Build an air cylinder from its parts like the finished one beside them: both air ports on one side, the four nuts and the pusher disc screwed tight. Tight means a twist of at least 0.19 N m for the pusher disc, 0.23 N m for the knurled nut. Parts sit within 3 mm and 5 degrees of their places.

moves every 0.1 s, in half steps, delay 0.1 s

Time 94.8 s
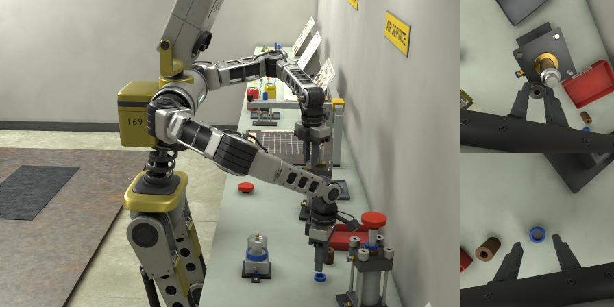C520 R557707595500600500461500408050e500618566 L560671690500600500546500411024e536604757

L498500499501602502500
L498500499501602502500
L498500499500604500500
L498500499500596500500e500500500
L498500499501560502500
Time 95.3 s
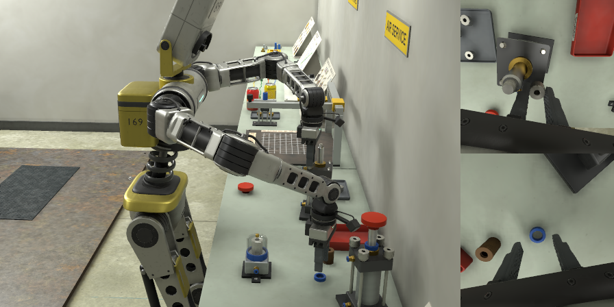C520 R557707595500600500462500408050e500618566 L560671690501600500454500411024e536605757

L498500501501522502500
hold
L498500501500500500500
L498500501500492500510
L498500501500456500505
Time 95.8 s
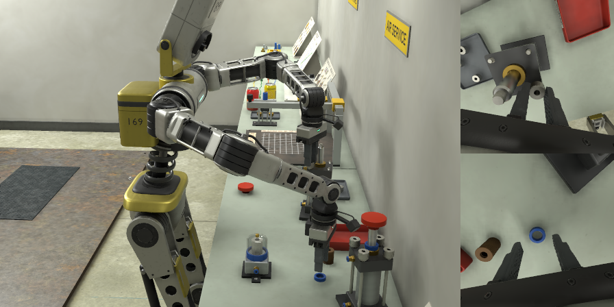C520 R557707594500600500461500408050e500618566 L560671690500600500439500421024e536605757

L500500500500418500500
L502500499500400500500
L500500500500398500500
L500500500500398500500e499492498
L500500500500396500500
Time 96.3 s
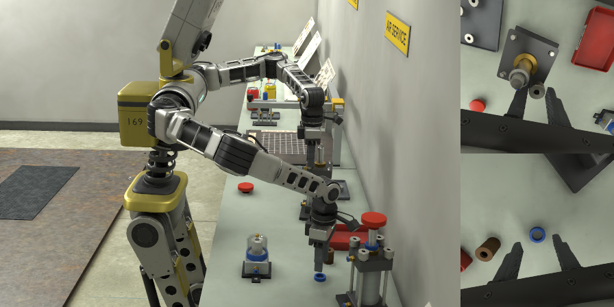C520 R557707595500600500462500408050e500618566 L560671690500600500513500401029e536604757

L500500500500396500500
L500500500500398500500e499492498
L500500500500398500500
L500500500500396500500
L500500500499396498500
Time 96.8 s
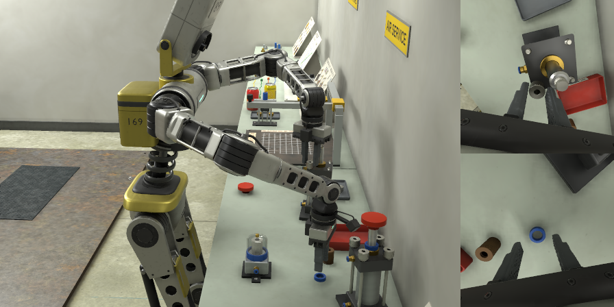C520 R557707594500600500462500408050e500618566 L560672690500600500589500454029e536603756

L500498500499398498500e498486499
L500498500500398500500
L500500500500396500500
L500500500500396500500
L500500500500398500500
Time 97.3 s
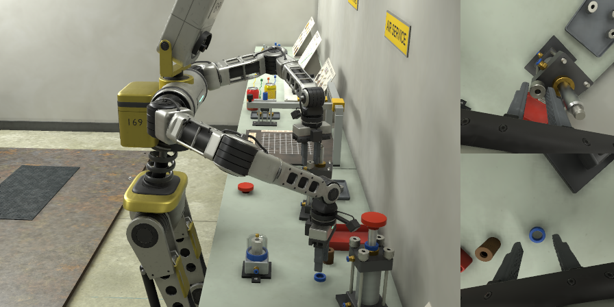C520 R557707594500600500462500408050e500618566 L560671690500600500588500548029e536600756

L500500500500398500500e499486496
L500500500500396500500
L500500500500396500500
L500500500500398500500
L500500500500398500500
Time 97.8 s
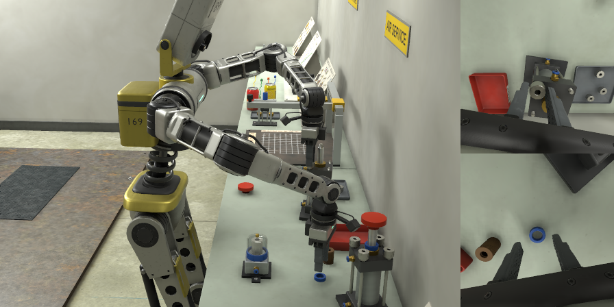C520 R557707594500600500461500408050e500618566 L560671690500600500511500599029e535598755

L500500500500396500500
L500500500500396500500e498484492
L500500500500398500500
L500500500500398500500
L500500500500404500500
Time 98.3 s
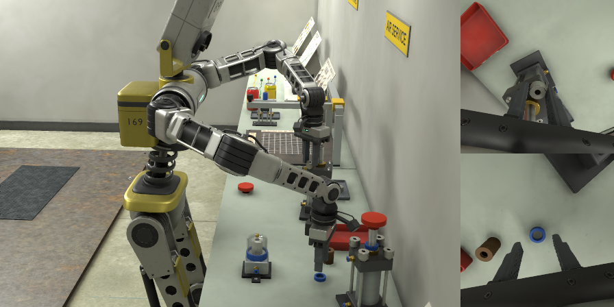C520 R557707594500600500462500408050e500618566 L560671690500600500424500566029e535594754

L500500500500440500500
L500500500500486500471
L500500500500540500500
L500500500500582500500
L500500500500600500500
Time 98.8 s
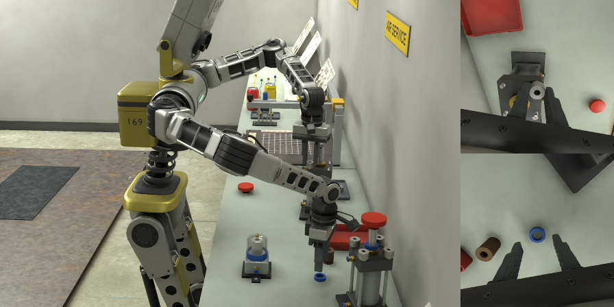C520 R557707594500600500462500408050e500618566 L560671690500600500416500554024e535595754

L500500500500602500500e501506502
L500500500500602500500
L500500500500604500500
L502500499500604500500
L502500499500602500500
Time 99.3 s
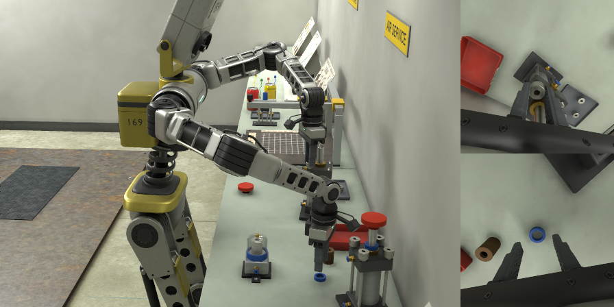C520 R557707595500600500462500408050e500618566 L560671690500600500496500600024e535598755

L502500499500602500500
L501500498499604498500e501504502
L501500498499604498500
L501500498500604500500
L501500498500602500500
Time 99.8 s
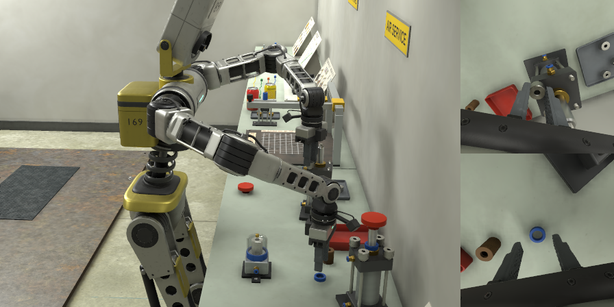C520 R557707595500600500462500408050e500618566 L560672690500600500580500560024e536600756

L499500498498602501500
L499500498498604501500
L499500498500604500500e501506502
L499500498500604500500
L499500498500604500500
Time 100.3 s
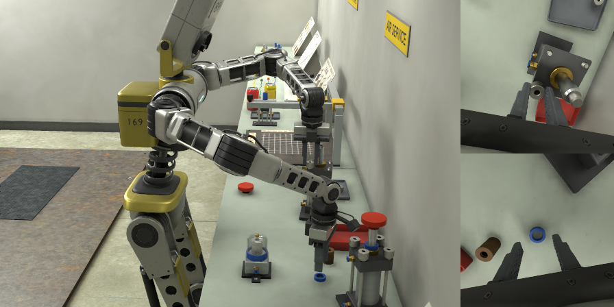C520 R557707595500600500462500408050e500618566 L560672690500600500595500469024e536603757

L499500498500604500500
L499500498501602502500e500502500
L499500498501602502500
L498500499500604500500
L498500499500604500500
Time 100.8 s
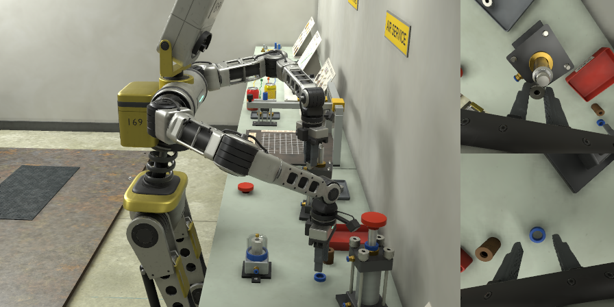C520 R557707595500600500462500408050e500618566 L561672690500600500528500404024e536604757

L498500499501602502500
L498500499501596502500e500500500
L498500499500584500500
L498500499500558500500
L498500501500532500500
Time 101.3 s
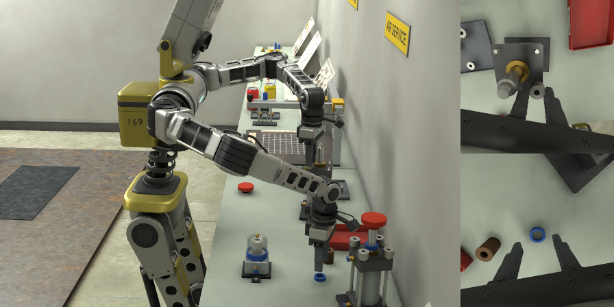C520 R557707595500600500462500408050e500618566 L561672690500600500446500416024e536605757

hold
hold
L498500501501500502500
hold
hold
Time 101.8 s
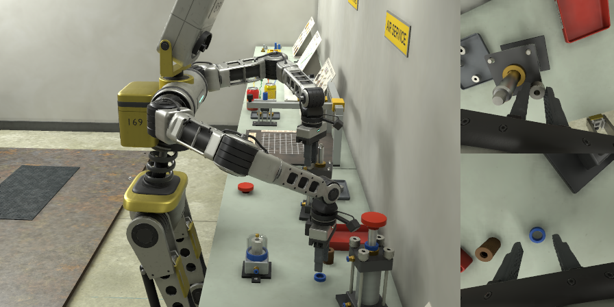C520 R557707594500600500461500408050e500618566 L560672690500600500439500421024e536606757

L498500501500500500510
L498500501500500500505
L500500500
hold
L500498500
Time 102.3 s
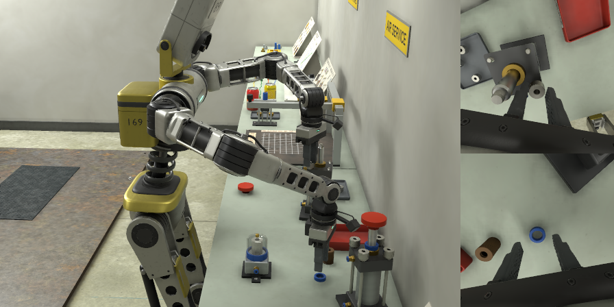C520 R557707595500600500462500408050e500618566 L560672690500600500439500421029e536606757

L500486500
L500468500
L502438499
L501416504500496500500
L505428526500474500500
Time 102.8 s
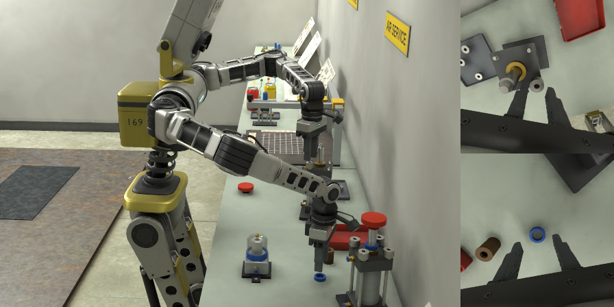C520 R557707595500600500462500408050e500618566 L560662690500600500439500421029e535600758

L512460551500448500504
L517500570500428500500e478492549
L517530580501418502503
L518546582500414500500
L518552582500414500500
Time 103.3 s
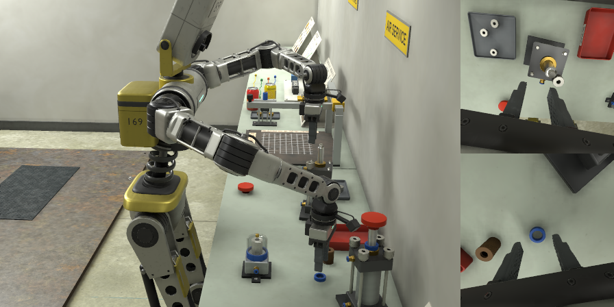C520 R557707595500600500462500408050e500618566 L564659706500600500493500400036e529600771

L518554582500414500500
L518554582500414500505
L517556578500414500500e473516538
L516558574500414500500
L516564566500414500500
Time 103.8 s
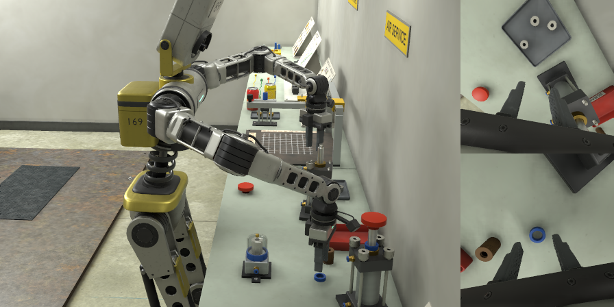C520 R557707595500600500462500408050e500618566 L569674728500600500568500426041e522606783

L513572557500414500500
L511578547502414499500
L507582535502416499503
L504578522500426500500
L503568512500440500500
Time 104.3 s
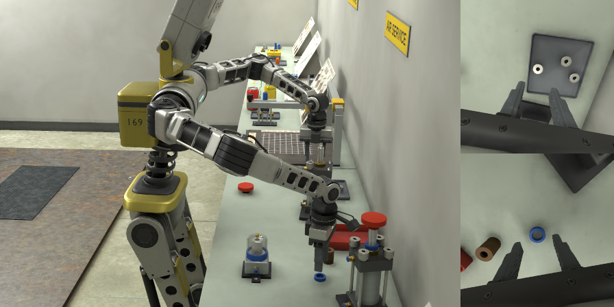C520 R557707594500600500462500408050e500618566 L572694741499600500600501497044e521615785

L501546504499460498500
L500526500499478498500
L500510500
hold
hold
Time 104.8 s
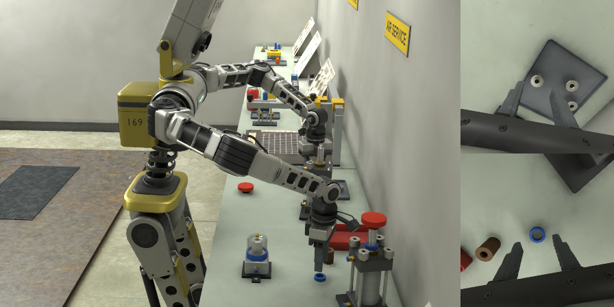C520 R557707594500600500461500408050e500618566 L572703742500600500597500523044e521618784

hold
L500510500500500500497
L498524501500500500495e506504492
L498538501
L500544500
L498536501
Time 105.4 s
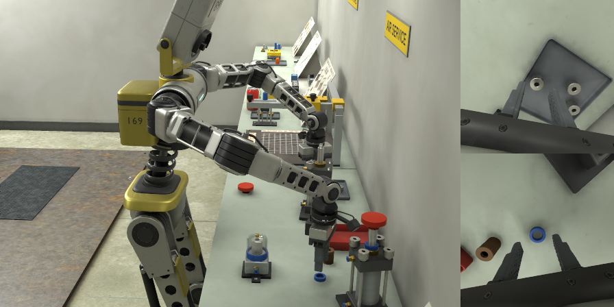C520 R557707595500600500462500408050e500618567 L572709742500600500597500523039e523620782

L500520500
hold
L499502498500500500461
hold
L500500500
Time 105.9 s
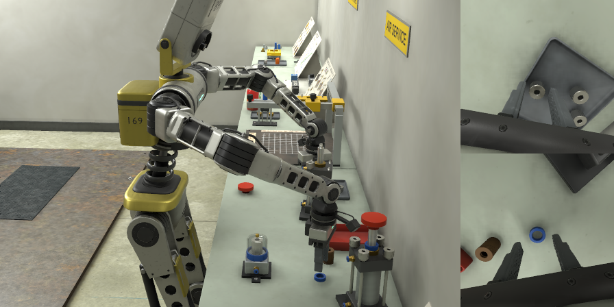C520 R557707595500600500462500408050e500618566 L572713742500600500597500523024e523622781

hold
L500498500500498500500
L500488500500488500500
L501472498500474500500
L503448489500450500500
L503428479500430500500
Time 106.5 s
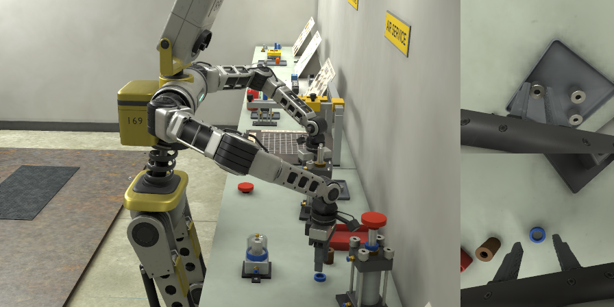C520 R557707595500600500462500408050e500618566 L572709742500600500593500537024e522619782

L505416465500418500500
Re500498500 L506416455500412500500e513462486
L508418446501410502500e519460476
L510420444501410502500
L509420442500410500500
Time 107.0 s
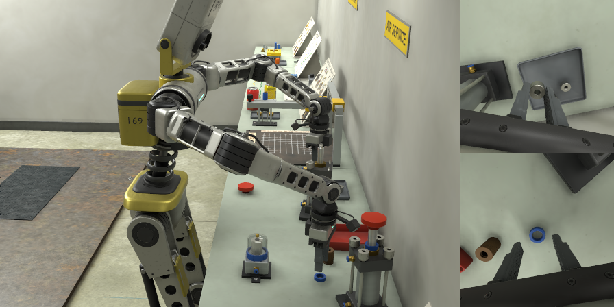C520 R557707595500600500462500408050e500618566 L574687730500600500539500592024e526610779

L511418439500410500500
L509420440500410500500
L509420442500410500500e521460455
L510422444500410500500e517456454
L510426444500410500500e516458450
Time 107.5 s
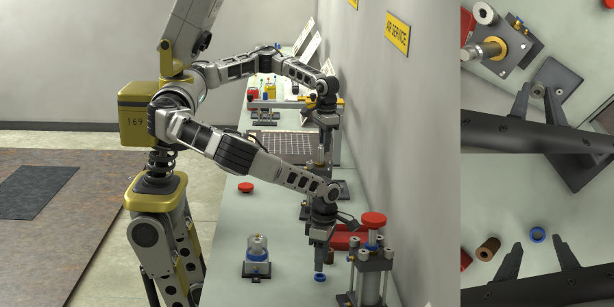C520 R557707595500600500462500408050e500618566 L576665714500600500457500590024e531599768

L510432444500412500500e512460451
L509446450500412500500
L505488465500416500500
L503532481500420500500
L502558493500426500500
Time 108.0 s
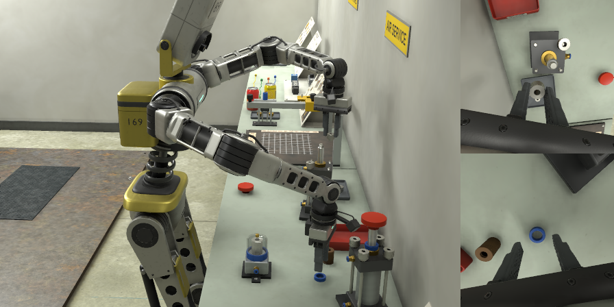C520 R557707594500600500461500408050e500618566 L578654702500600500405500531024e534594758

L502566499500434500500
L500552500499454498500
L500530500499474498500
L500510500500488500500
hold
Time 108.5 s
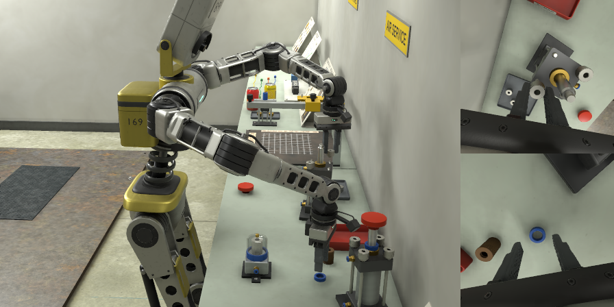C520 R557707595500600500462500408050e500618566 L578666702500600500401500487024e535598757

hold
L500508500
L500516500
L500518500
L500514500
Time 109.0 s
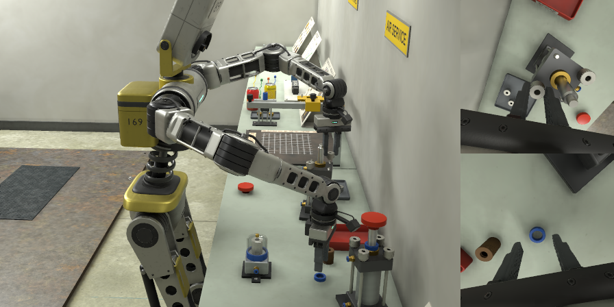C520 R557707595500600500462500408050e500618566 L578669701500600500401500487024e535599757

L500510500
L500508500500508500500
L500506500498546501500
L500506500500588500500
L500506500500608500500
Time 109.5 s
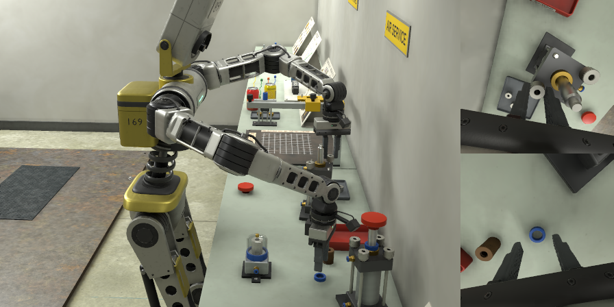C520 R557707595500600500462500408050e500618566 L578670702500600500400500510024e535601758

L500506500500612500500
L500506500500612500500
L500506500500612500500e501506502
L500506500500612500500
L500506500500612500500
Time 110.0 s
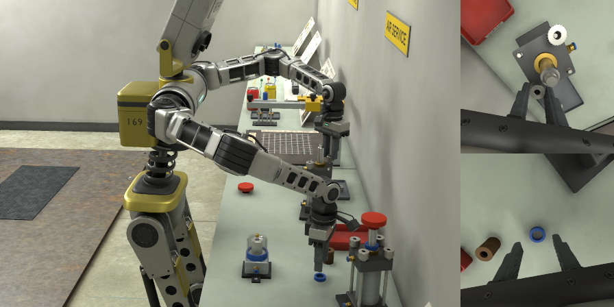C520 R557707595500600500462500408050e500618566 L578670702500600500457500590024e535603758

L500506500500612500500
L500506500500612500500
L500506500501614502500
L500506500501614502500
L500506500500612500500e500500500
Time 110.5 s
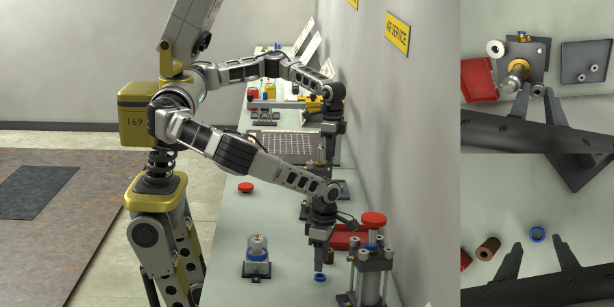C520 R557707595500600500462500408050e500618566 L578670702500600500557500582024e536605759

L500506500500612500500
L500506500500612500500
L500506500500612500500
L500506500500614500500
L500506500500614500500
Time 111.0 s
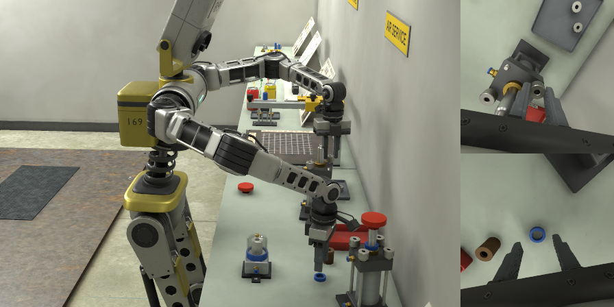C520 R557707595500600500462500408050e500618566 L578670702500600500600500493024e536606759

L500506500500612500500
L500506500500612500500
L500506500500612500500
L500506500500612500500
L499506498500612500500e501502498
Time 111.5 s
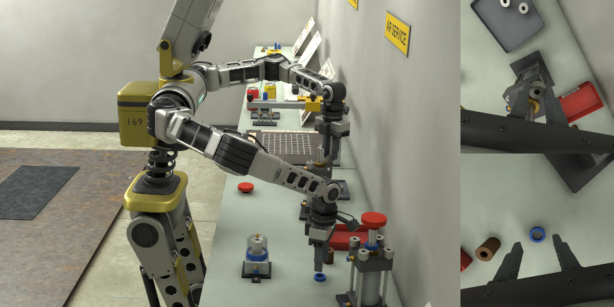C520 R557707595500600500462500408050e500618566 L578671702500600500545500411024e536608760

L499506498500612500500
L499506498500614500500
L500506500500606500500
L500506500500566500500
L500506500500524500500
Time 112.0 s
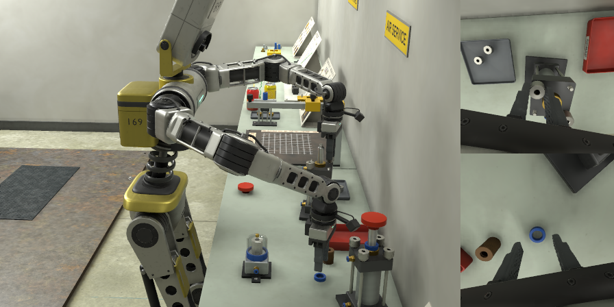C520 R557707595500600500462500408050e500618566 L578671702500600500451500413024e536609760

hold
hold
L500500500
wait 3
L500504500500454500510
L500506500500408500504
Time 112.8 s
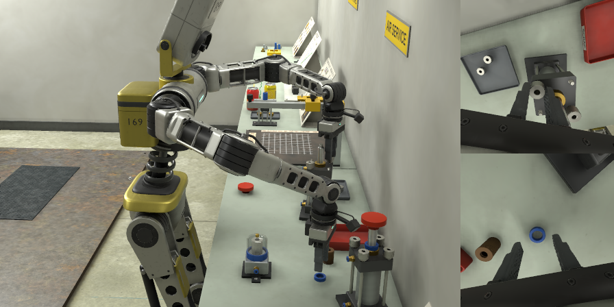C520 R557707594500600500462500408050e500618566 L578671702500600500451500413025e536609760

L500504500500392500500
L500500500500390500500
L500500500500388500500
L500500500500388500500e499488498
L500500500500390500500
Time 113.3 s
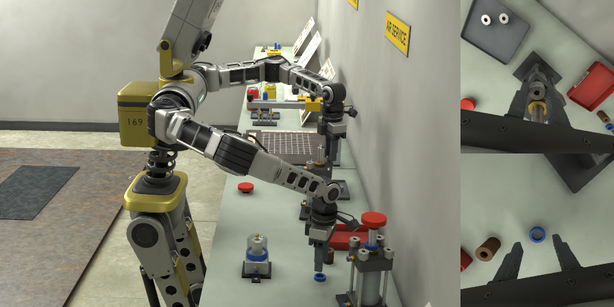C520 R557707594500600500462500408050e500618566 L578671702500600500548500412028e536608759

L499498498500390500500
L500500500500390500500
L500498500500390500500
L500498500500388500500
L500500500500388500500
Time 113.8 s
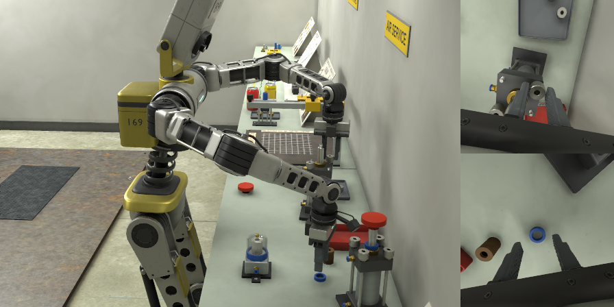C520 R557707595500600500462500408050e500618566 L578671702500600500600500497028e536607759

L500500500500390500500
L500500500500390500500
L500500500499388498500e498486501
L500500500499388498500
L500498500500390500500
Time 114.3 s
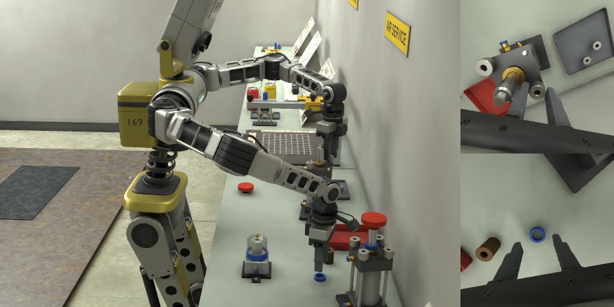C520 R557707594500600500462500408050e500618566 L578671702500600500553500585028e536605759

L500500500500390500500
L500500500500388500500
L499500498500388500500
L500498500500390500500
L500500500500390500500
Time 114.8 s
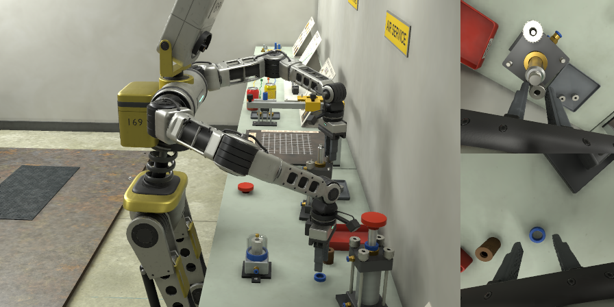C520 R557707595500600500462500408050e500618566 L578671701500600500454500589028e536604758

L500500500500390500500e498486499
L500500500500390500500
L500498500500388500500
L500500500500396500500
L500500500500436500500
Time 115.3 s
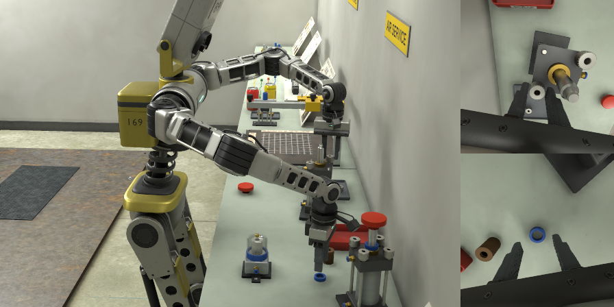C520 R557707594500600500462500408050e500618566 L578671701500600500400500506028e535601758

L500500500500484500472
L500500500500542500500
L500500500500588500500
L500500500500608500500
L500500500500610500500
